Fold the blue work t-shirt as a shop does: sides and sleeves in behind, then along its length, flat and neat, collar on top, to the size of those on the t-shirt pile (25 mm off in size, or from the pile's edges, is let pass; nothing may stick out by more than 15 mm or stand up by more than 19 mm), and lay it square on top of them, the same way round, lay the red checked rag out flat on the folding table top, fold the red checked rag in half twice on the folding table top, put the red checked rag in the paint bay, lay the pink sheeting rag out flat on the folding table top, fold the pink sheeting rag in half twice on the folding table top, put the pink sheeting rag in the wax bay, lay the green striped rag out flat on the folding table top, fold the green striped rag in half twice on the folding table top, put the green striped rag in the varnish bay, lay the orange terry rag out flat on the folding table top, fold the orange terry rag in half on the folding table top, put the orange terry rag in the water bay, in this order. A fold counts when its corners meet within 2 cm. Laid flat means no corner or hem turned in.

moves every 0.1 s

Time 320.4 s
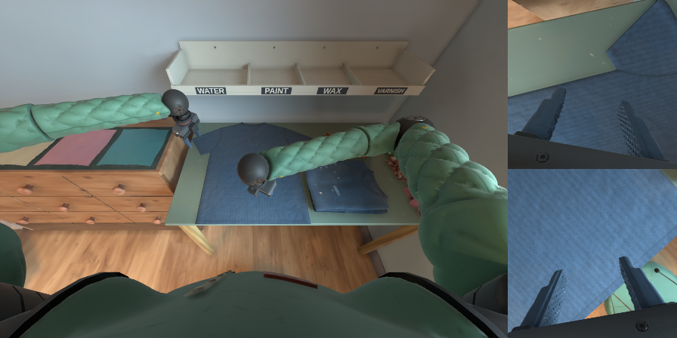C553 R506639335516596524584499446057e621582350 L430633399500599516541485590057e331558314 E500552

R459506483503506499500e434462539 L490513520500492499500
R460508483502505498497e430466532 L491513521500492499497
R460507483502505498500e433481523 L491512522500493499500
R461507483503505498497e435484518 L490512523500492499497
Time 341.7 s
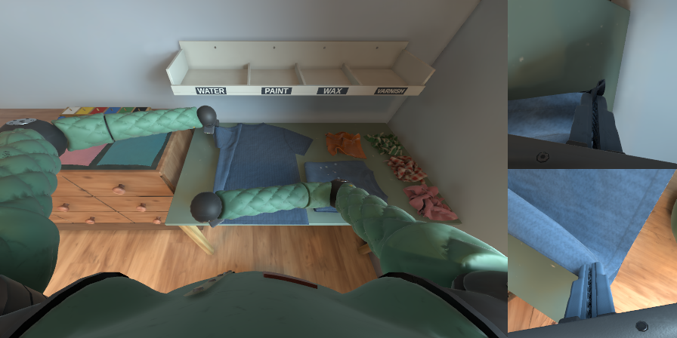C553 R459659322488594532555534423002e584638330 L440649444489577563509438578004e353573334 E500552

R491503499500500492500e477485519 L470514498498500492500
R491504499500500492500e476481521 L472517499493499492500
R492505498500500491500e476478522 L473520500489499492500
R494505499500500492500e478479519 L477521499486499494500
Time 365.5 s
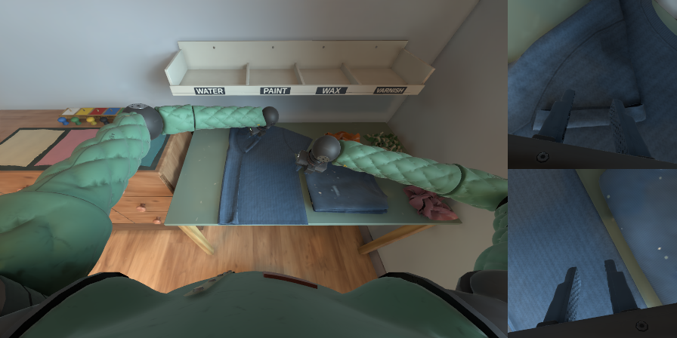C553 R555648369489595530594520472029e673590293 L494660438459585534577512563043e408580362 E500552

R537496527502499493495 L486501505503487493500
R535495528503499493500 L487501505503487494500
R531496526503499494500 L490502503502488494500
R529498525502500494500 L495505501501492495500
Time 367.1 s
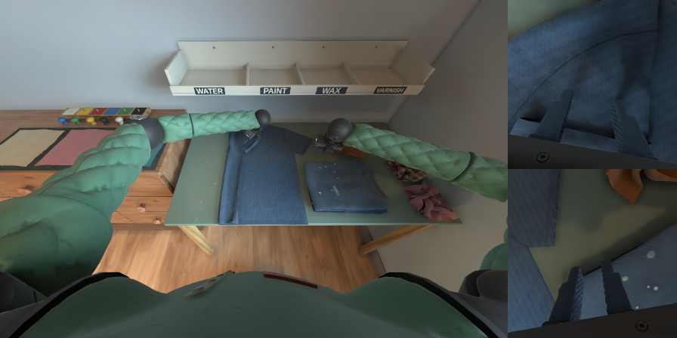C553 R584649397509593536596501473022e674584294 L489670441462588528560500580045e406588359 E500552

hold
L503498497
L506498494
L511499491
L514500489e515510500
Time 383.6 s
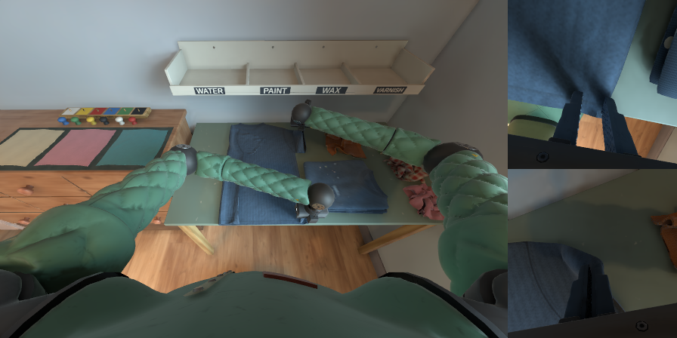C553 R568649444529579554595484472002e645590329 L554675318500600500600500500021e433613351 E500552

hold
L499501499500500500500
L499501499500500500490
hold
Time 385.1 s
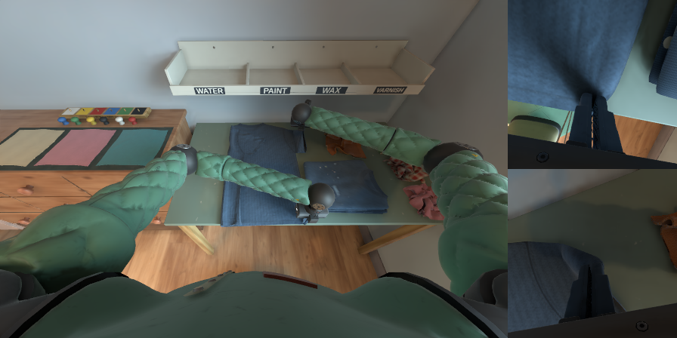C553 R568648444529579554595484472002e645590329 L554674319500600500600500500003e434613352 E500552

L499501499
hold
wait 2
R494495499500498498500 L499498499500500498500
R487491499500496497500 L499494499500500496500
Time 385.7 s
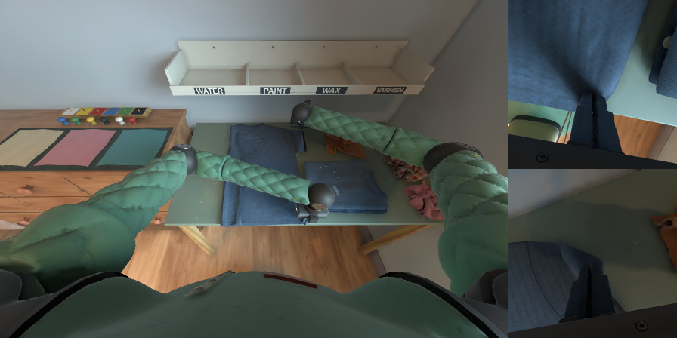C553 R568648444529579555595483473002e644590329 L554674318501600499600499500003e433613351 E500552

R480487499501495496500 L497489499500500494500
R475484498501494494500 L496485498500500492500
R472486497500494494500 L495486498501500492500
R469488498499494494500 L493487498500500493500
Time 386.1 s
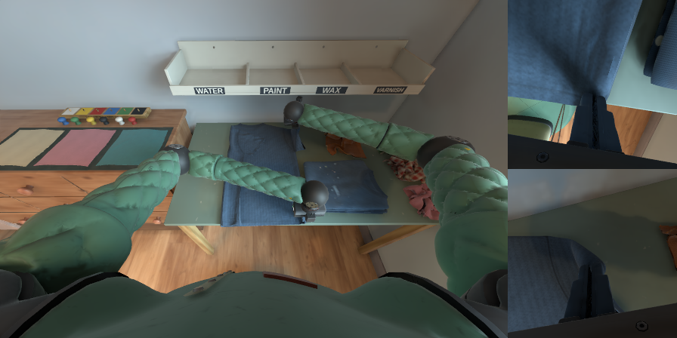C553 R558643444530576558595476481002e640588334 L553669318511599500599489500003e426613351 E500552

R471490499499494494500 L492489499500500494500
R470490499499494494500e478502515 L491490499500500494500
R472490499499495495500 L490490499500500493500
R470491498499495495500 L489490499500500493500
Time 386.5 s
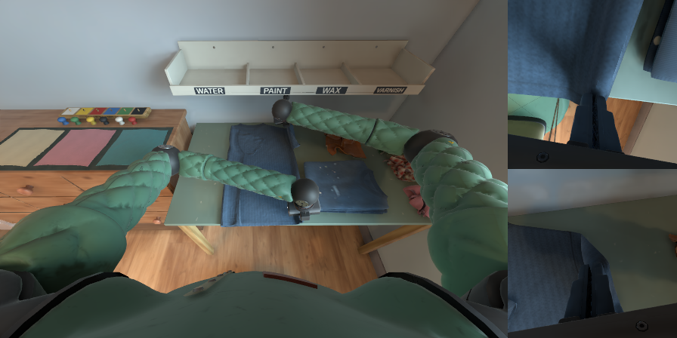C553 R545639444532574559594468490002e632587340 L549665318520598500598480500003e417613350 E500552

R470494498500494495500 L489491499500500494500
R469497498500494495500 L489492499500500494500
R470498499500495494500 L488492499500500494500
R470497499500495494500 L486492500500500494500
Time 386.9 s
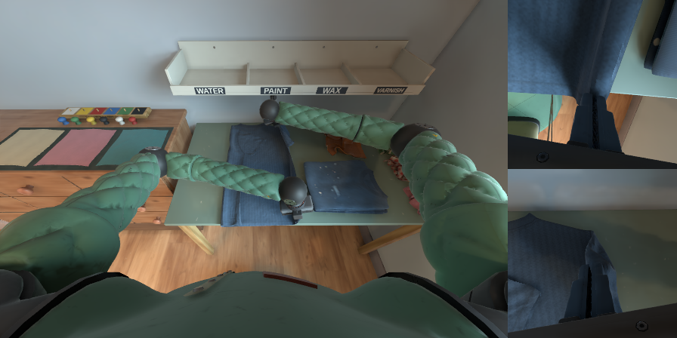C553 R532638444533572561592460498002e624586346 L545662318529596500596471500003e407613348 E500552

R469498499500494495500 L485493499500500493500
R469500499500494495500 L485494499500500493500
R469503499500494494500e472491516 L485495499500500493500
R470503499500494494500e471487517 L485496499500500493500
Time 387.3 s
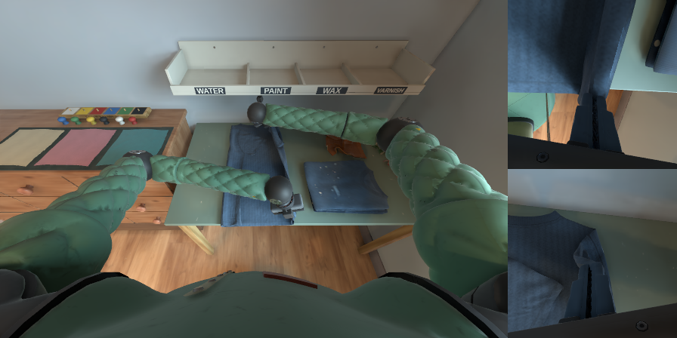C553 R519639444533569564588453506002e614583352 L539660318539592500592461500003e395613343 E500552

R471504499500494494500 L484497499500500493500
R471506499500494494500e470492514 L483498499500500493500
R472508499499495494500e468487515 L484499499500500493500
R472509500499495494500e465491514 L484500499500500493500
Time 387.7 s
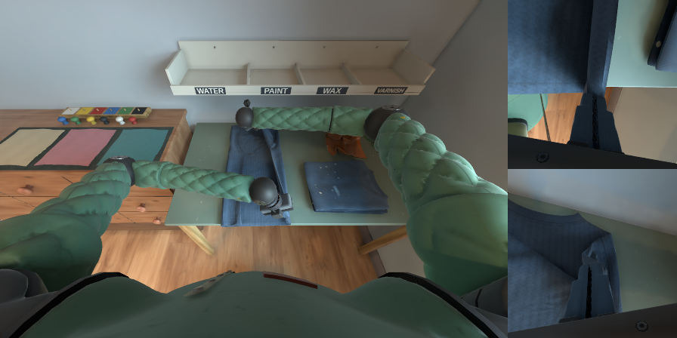C553 R507642444534566567582445514002e602577358 L532659318548588500588452500003e382613336 E500552

R474510500498496493500e466501510 L484501498500500493500
R475511500497496493500e464503509 L485502498500500492500
R476514499496497493500e460494511 L486504499500500492500
R477516499497497492500e460492510 L487506499500500492500
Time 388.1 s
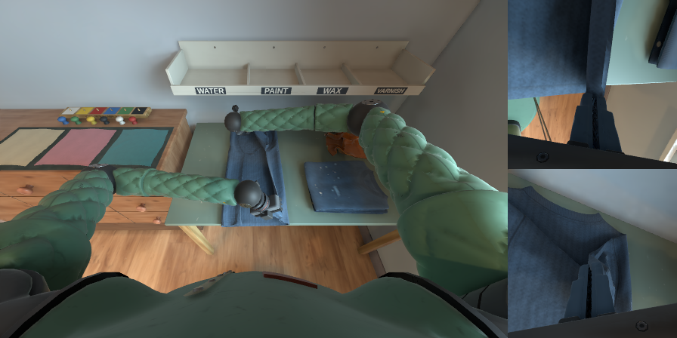C553 R496649444537565566575437521002e589575363 L525660318558582500582442500003e369614328 E500552

R479519499498496491500 L488508499500500491500
R483521498498497491500 L489508499500501491500
R488523498497497492500 L491511499500500491500
R492524498497497493500 L494513499501500491500
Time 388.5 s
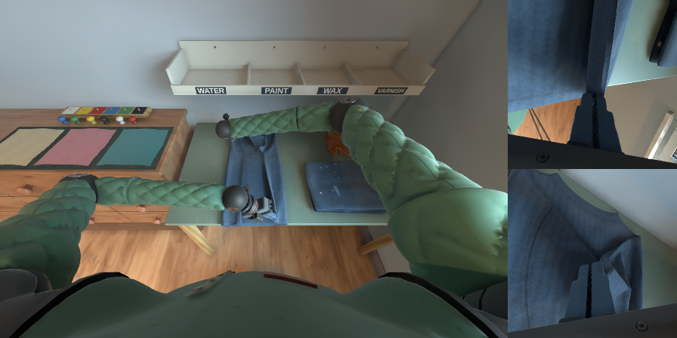C553 R488659444543562566564428527002e576576365 L521664318568573500573432500003e359615318 E500552

R495521498497497495500e478506500 L497512498500500492500
R497516498e480497502 L499508498500500494500
R501506499499499499500e486497502 L500504498
L501501499
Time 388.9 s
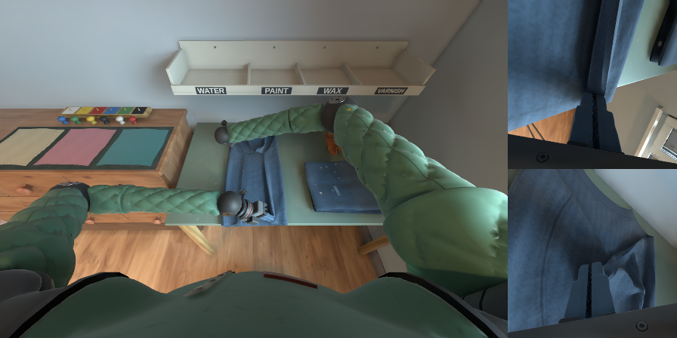C553 R487666444544562565560426531002e570575366 L519669318574567500567426500003e355616312 E500552

hold
hold
R500498499
hold
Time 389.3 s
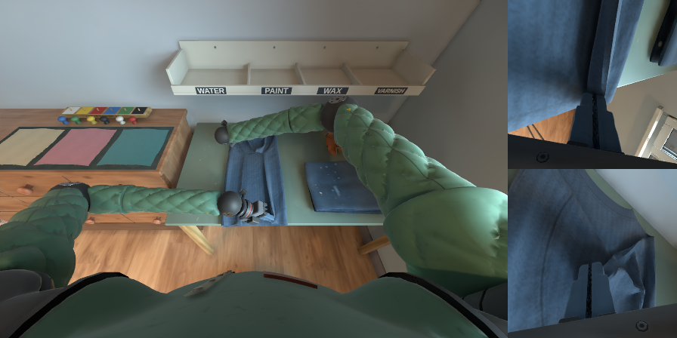C553 R487666444544562565560426531002e569575366 L519669318574567500567426500003e355616312 E500552

L502499499
R502499499 L503499499
hold
hold
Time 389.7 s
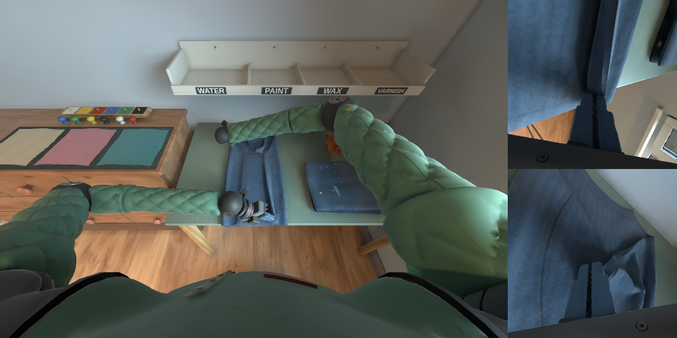C553 R487666444544562565560426531002e570575366 L520669318574567500567426500003e355617312 E500552

hold
hold
hold
R497498499 L499500498
R493499500 L497500498
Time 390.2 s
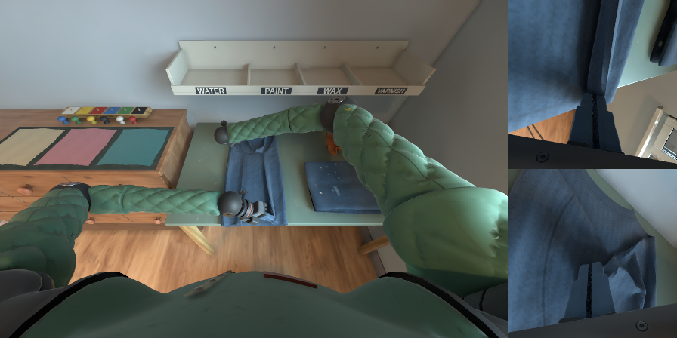C553 R486666444544562565560426531002e569575366 L519669318574567500567426500003e355617312 E500552

R491500500 L496499499
R492500500 L496499499
R492499500 L497500498
R492498500 L497500498
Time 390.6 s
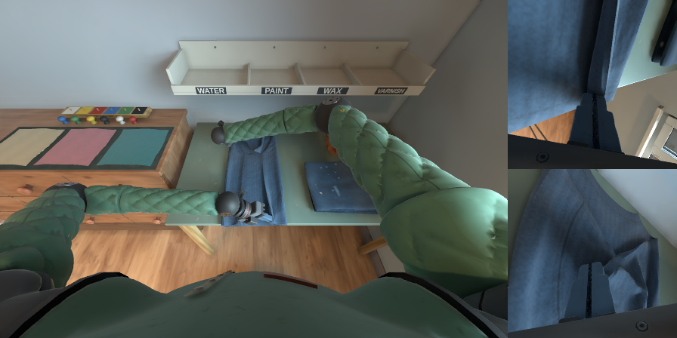C553 R482667444544562565560426531002e565576366 L518669318574567500567426500003e353616311 E500552

R495498500
hold
R501498499 L501499499
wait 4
R501498499500500500514 L501499499500500500515
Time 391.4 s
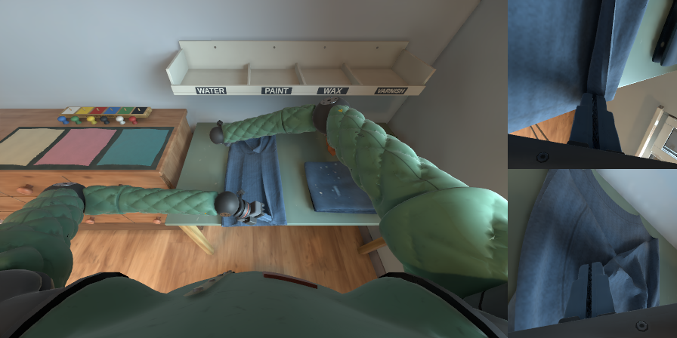C553 R481667445544562565560426531002e564576366 L517669318574567500567426500003e353615311 E500552

hold
hold
hold
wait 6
R502499499
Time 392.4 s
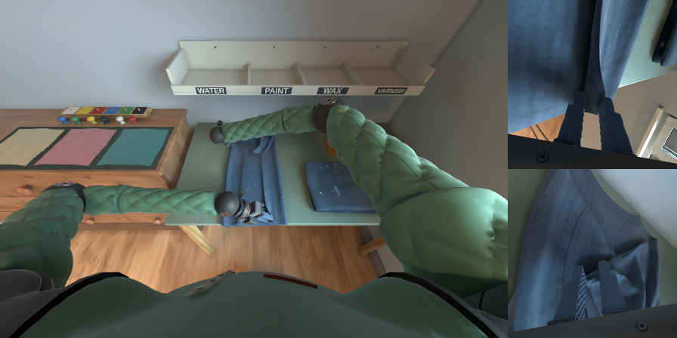C553 R481667445544562565560426531016e564576366 L517669318574567500567426500018e353615311 E500552

hold
hold
hold
R495497498500500500504 L497499498500500500504
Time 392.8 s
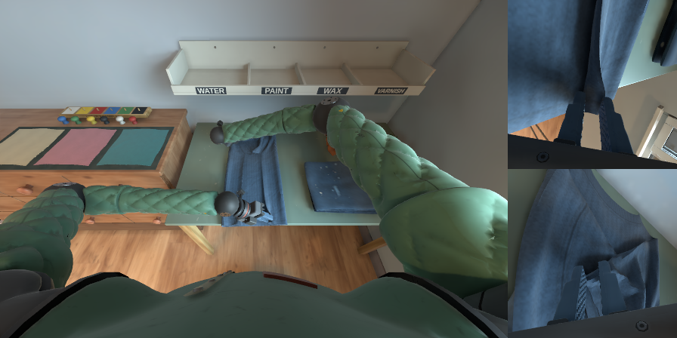C553 R481667445544562565560426531016e564576366 L517669318574567500567426500018e353615311 E500552

R490496497 L492498498500500500503
R486495495 L488497499
R485494493500500501503 L485496499
R489493491500500502500 L484494499500500501500
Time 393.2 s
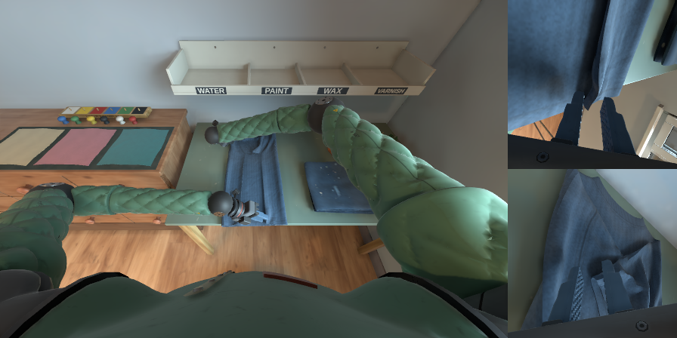C553 R475665443543563565560426531023e560576366 L511668318574567500567426500021e348612308 E500552

R495491490500500504500 L484493500500500504504
R500490488500500509500 L483492503500500508500
R503488486500500513504e524504499 L483491507500500510506
R504485482500500515500e530504498 L483489510500500512500
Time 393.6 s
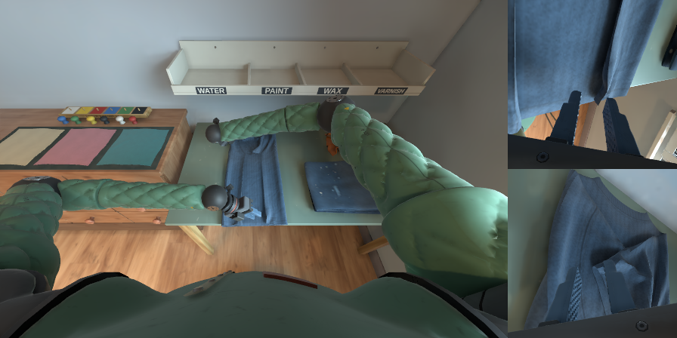C553 R474661437533569565570436531027e567575366 L503665321566575500575434500027e344604309 E500552

R507483479500500515500e534503497 L483487513500500513500
R512480477500500515500 L482484516500501512500
R515479475500500515503 L483482517500501512503
R515481477500500512500 L486484515500500510500
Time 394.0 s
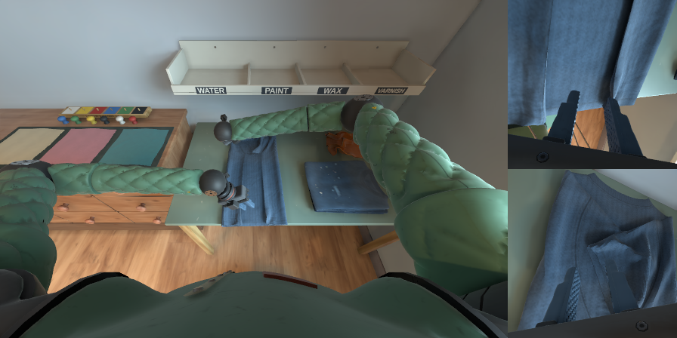C553 R479652427517574565583453531030e586574364 L495658328552586500586448500030e343594316 E500552

R513486483500500509500 L491488511500500507500
R507493491 L495493506500500504500
R502497496
hold
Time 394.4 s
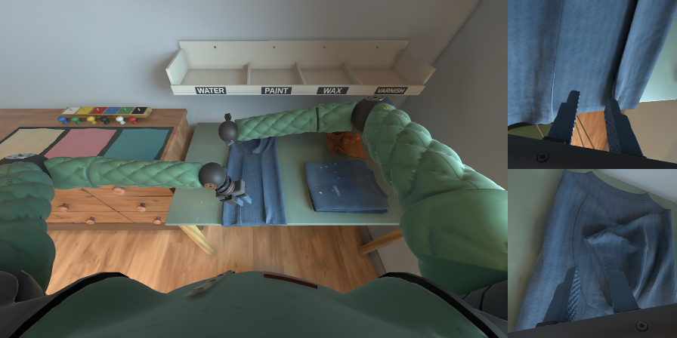C553 R481650424513575565585458531030e593573363 L492656331547588500588453500030e343590318 E500552

hold
B499499500
R502498499 B495493500
R502498499 B487483501
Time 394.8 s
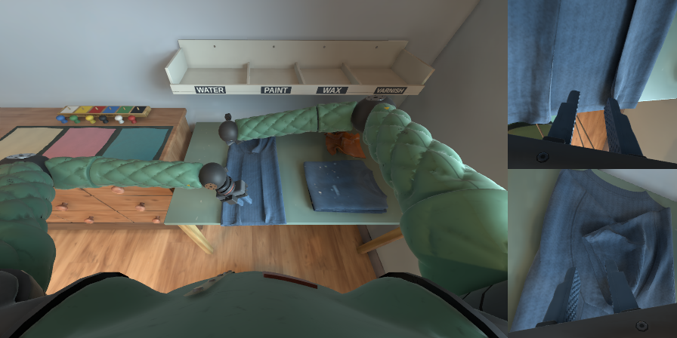C553 R482650423514575565585458531030e594573362 L494656330548588499588452500030e344590318 E500552

B478472501
R504496496501500501500 B472463500
B468458500
B465456500
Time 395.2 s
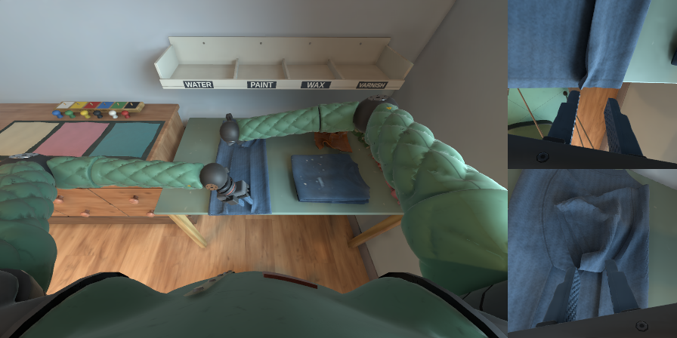C553 R482649423513575565586458531030e593573364 L494655330547588500588453500030e342591321 E500552

B468459500
B474465500
B480474500
B489487499
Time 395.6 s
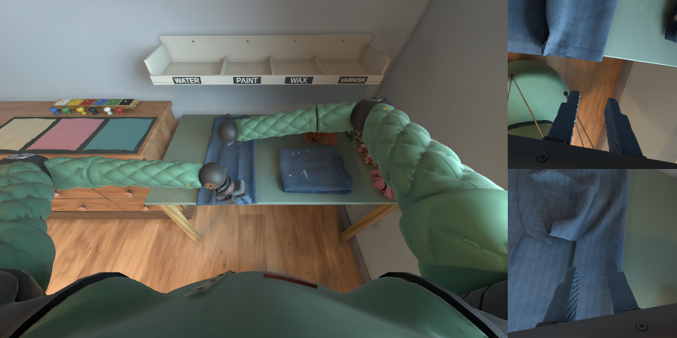C552 R480650425513575565585458531030e591573364 L492656332547588500588453500030e341590320 E500552

hold
hold
hold
hold
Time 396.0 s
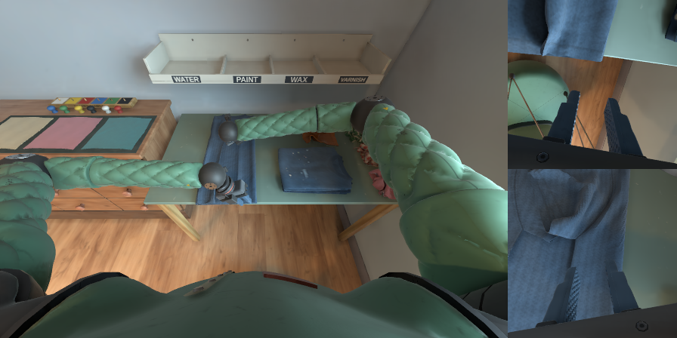C553 R481650424513575565585458531030e594573362 L493656331548588499588452500030e344590318 E500552

hold
hold
hold
R500499500
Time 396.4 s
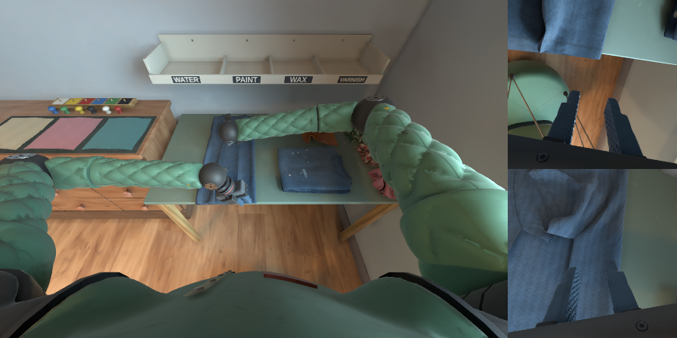C553 R481650424513575565585458531030e593573363 L493656331547588500588453500030e343590318 E500552

hold
hold
hold
L503498496499499499500
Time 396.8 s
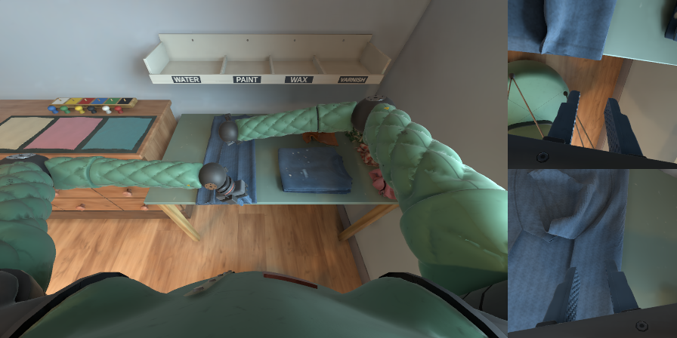C553 R482650424513575565585458531030e594573362 L493656330548588500588452500030e344590318 E500552

L505497493496498497500
L507496491494496495500e499500498
L509495488491494494500e498500498
L512493484489493492500e498501497
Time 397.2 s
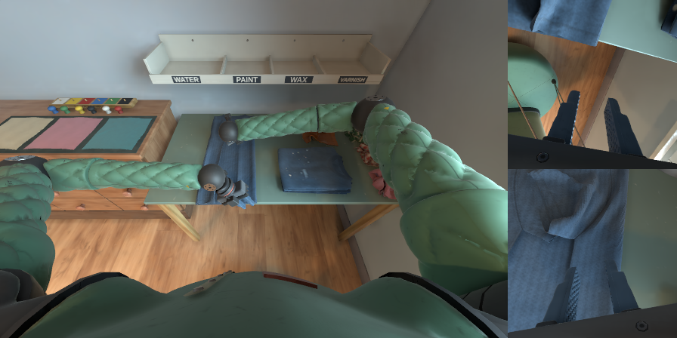C553 R482650424513575565585458531030e594573362 L496654326555583493583446512030e343591317 E500552

L514490483486491490500e496502495
L515487482483489488500e495502493
L517485481481487487500e495503492
L518481482478485486500e495503492
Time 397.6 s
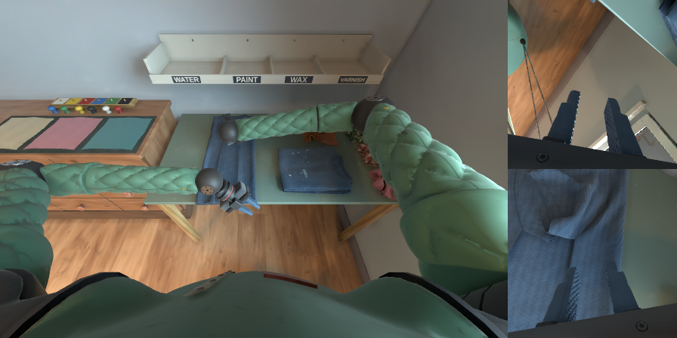C553 R482650424513575565585458531030e594573362 L503649319571569484568440542030e341592314 E500552

L517478485476484485500e494502491
L517475488474483485500e494504490
L516472492471481484500e494504489
L514470497469479484500e493504488
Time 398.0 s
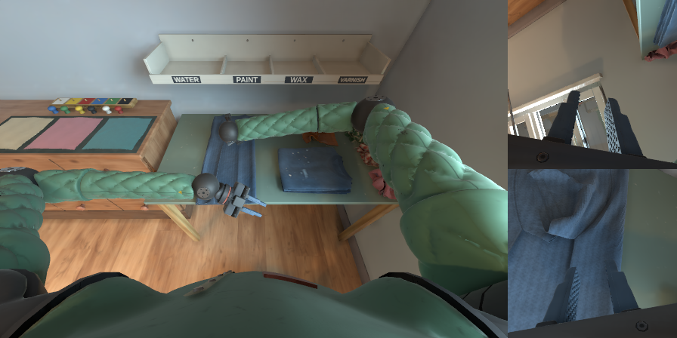C553 R482650424513575565585458531030e594573363 L509638315589543483537454580030e338594309 E500552

L511470503467478484500e493505487
L508471509466477483500e494506487
L505473516464475483500
L499476523463473484500
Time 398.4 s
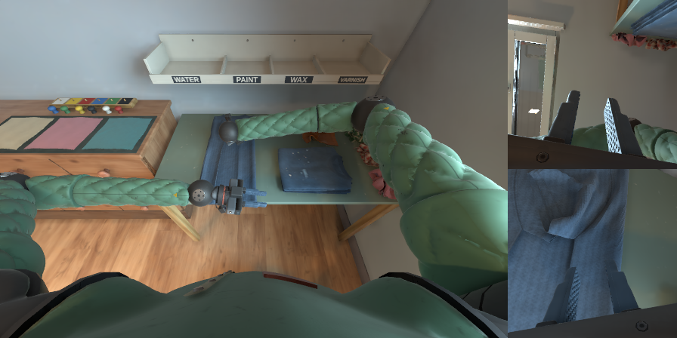C553 R482650424513575565585458531030e594573363 L510626322599515503497499600030e335594305 E500552

L492482528462472484500
L487489531463472484500e492518475
L481497532463472484500e493515478
L475504533465472485500e494508482
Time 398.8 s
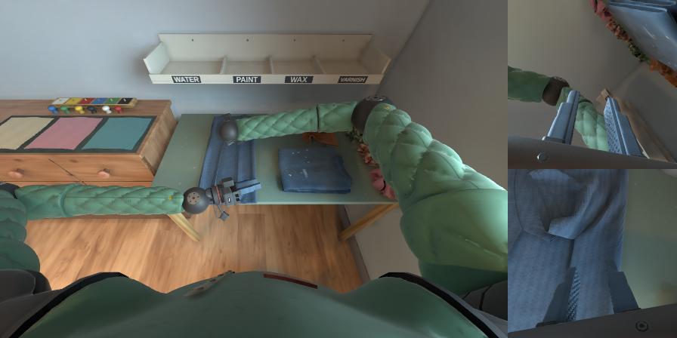C553 R482650424513575565585458531030e594573363 L503623336592504539466556575030e331596298 E500552

L469512532465470486500e494506483
L465519528466470486500e494504485
L461525523468470487500e494504485
L458529518470470489500e494502487
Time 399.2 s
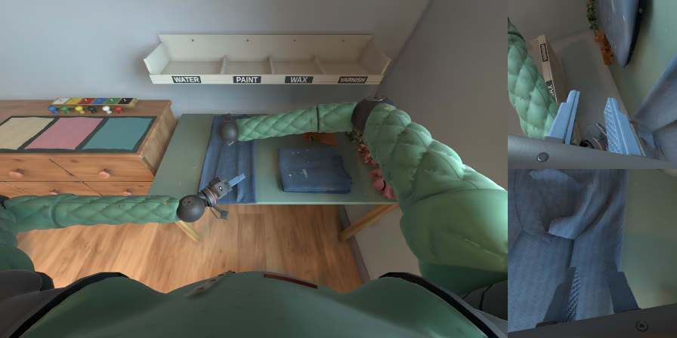C553 R482650424513575565585458531030e594573363 L486633348569517571459589519030e328597291 E500552

L458531512473471491500e495501490
L457532506475471492500e495501490
L458531500478473494500e496500491
L459530495480475495500e496499491
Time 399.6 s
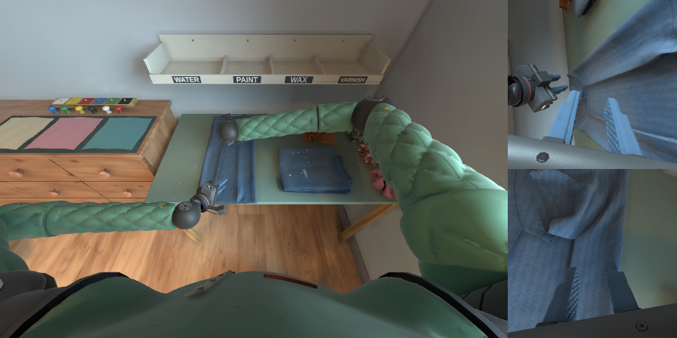C553 R482650424513575565585458531030e594573363 L467648350539539583472591470030e326597285 E500552

L462528491482476496500e496500492
L465525488484478498500e497500493
L468522486486480499500e498500494
L472518486488483499500e498499495
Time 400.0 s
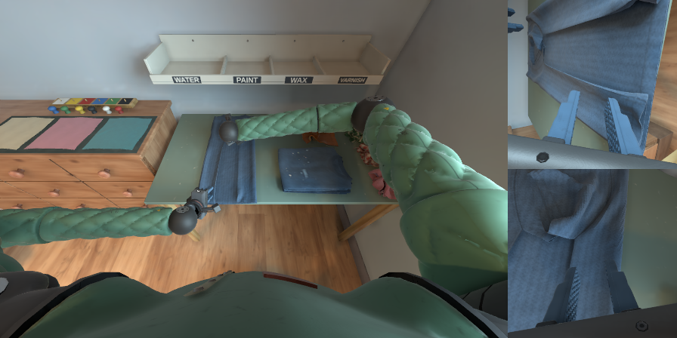C552 R482650424513575565585458531030e594573363 L451660345514558580489581443030e324597281 E500552

L477514487491486500500e498499497
L482511488493488501500e499500499
L486508490494491501500
L491505492496494500500
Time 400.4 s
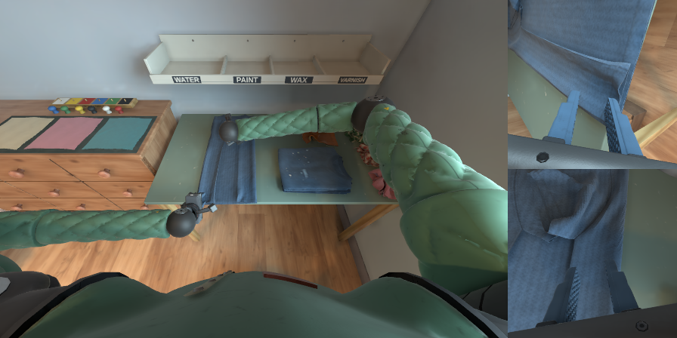C553 R482650424513575565585458531030e594573363 L443664341502566575499575434030e323597279 E500552

L496502495498496500500
L499500498
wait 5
L501498499
hold
hold
hold
R501499498
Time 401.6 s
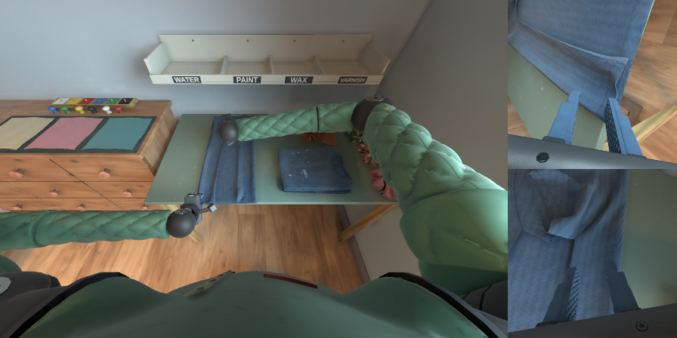C553 R482650424513575565585458531030e594573363 L443665340500567574501574433030e323597279 E500552

R500500497499500501500
R499502495498501503500
R498505492496502506500e500505499
R497508488494502507500e501504499
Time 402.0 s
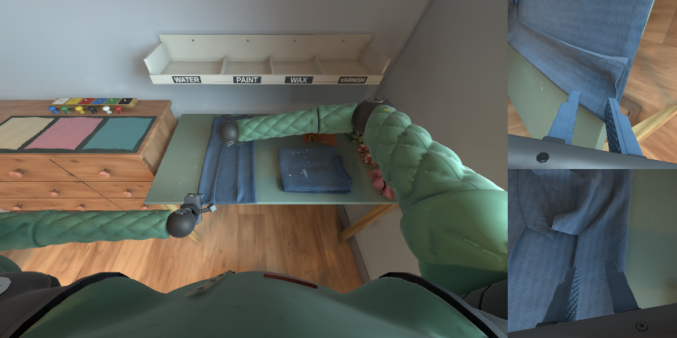C552 R481652422511578562588463531030e595574362 L443665340500567574501574433030e323597279 E500552

R495510485493502509500e501504499
R493511482491504511500e503505498
R492512478489505513500e505506497
R490512474487506515500e505507497
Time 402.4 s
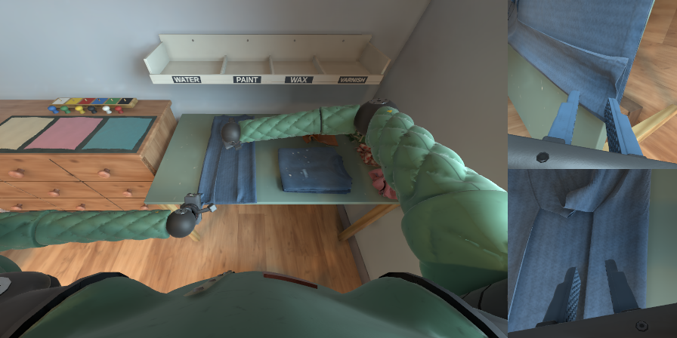C553 R478657415500586551594482530030e597575361 L443665340500567574501574433030e323597279 E500552

R489512471486507517500e507508496
R487511467484509519500e509509495
R485508464482511520500e509509495
R483504463480512521500e509509495
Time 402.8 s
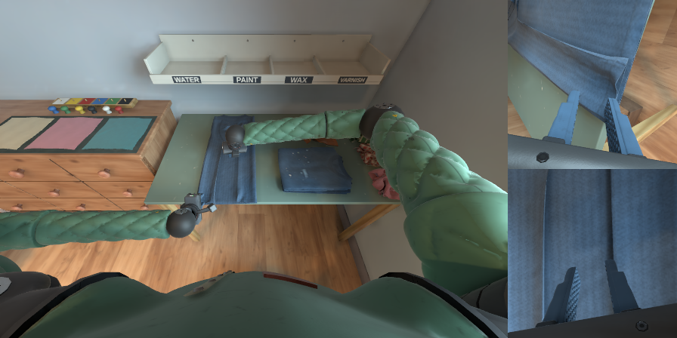C552 R472662402481593531598514517030e602578359 L443665340500567574501574433030e323597279 E500552

R481500460478514522500e511509494
R480495459476516522500e511510493
R480490459473518523500e513511492
R480485462472519523500e514510492
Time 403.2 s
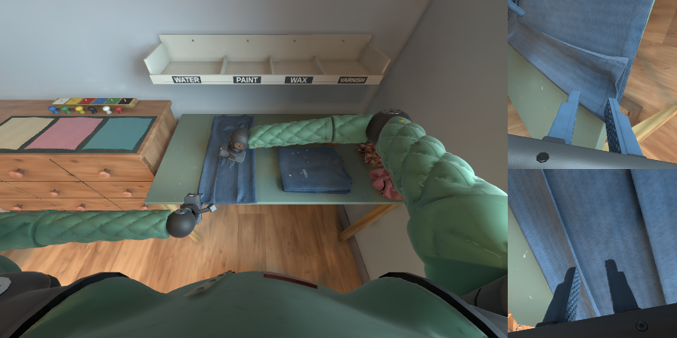C552 R464661385455589506588545483030e608581356 L442665340500567574501574433030e323597279 E500552

R480479464470521523500e514511491
R481472468468523522500e514510491
R483468474467524522500e515511490
R486464480465524521500e516512489 L501499499
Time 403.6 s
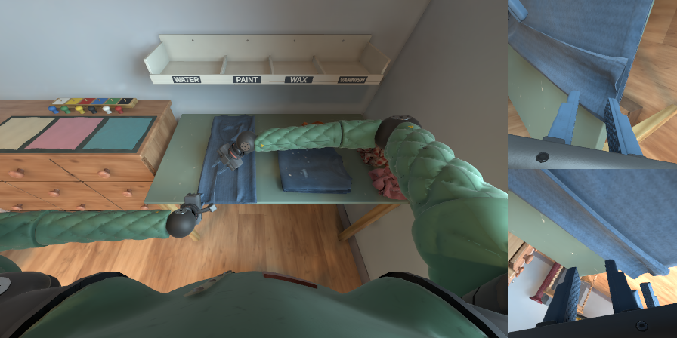C552 R455651371427568489556550434030e615584353 L442665340500567574501574433030e323597279 E500552

R489461486463526521500e517514487
R493460493462527520500e517515486
R497459500460527520500e517515486
R501459506459527520500e517514486
